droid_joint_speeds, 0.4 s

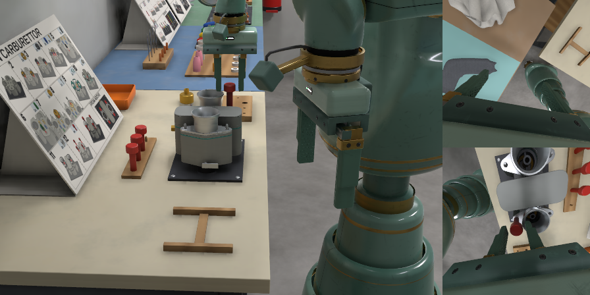R joints 71 43 -76 137 -148 125 149, 309 -151 151, 0 0 -100, 97 -23 0, 36. L joints 12 102 -10 122 128 -97 60, 335 430 222, 0 0 -100, 0 -100 0, 110. Torso joints 378. Base. Camera 590 1008 529, -20 -89 -40, -98 22 -1

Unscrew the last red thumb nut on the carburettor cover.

[-0.18, -0.03, 0.19, 0.00, -0.18, 0.21, 0.84, 0.67, 0.00, 0.00, 0.00, 0.00, 0.00, 0.00, 0.00, 0.00, 0.000, 0.000, 0.000, 0.000]
